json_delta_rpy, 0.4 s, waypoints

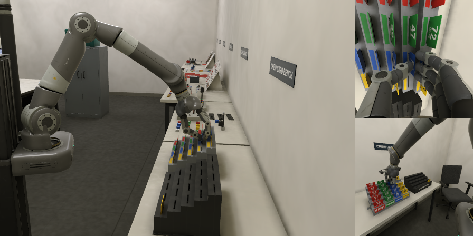R 697 -47 151, 43 -15 -89, 84 -30 45, 1, tips 0 -13 176, 30 12 178, 0 12 178, -30 12 178. Base. Camera 248 -1273 567, 26 93 -26, 97 -26 2

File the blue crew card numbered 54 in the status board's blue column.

{"arm": {"position": {"x": -10.4, "y": -14.6, "z": 25.1}, "rotation": {"roll": 0.0, "pitch": -0.1, "yaw": 0.0}, "grip": 0.08, "thumb": {"thumb_x": 0.0, "thumb_y": -5.7, "thumb_z": 0.0}, "index": {"index_x": 0.0, "index_y": 4.0, "index_z": 0.0}, "middle": {"middle_x": 0.0, "middle_y": 4.0, "middle_z": 0.0}, "ring": {"ring_x": 0.0, "ring_y": 4.0, "ring_z": 0.0}}}
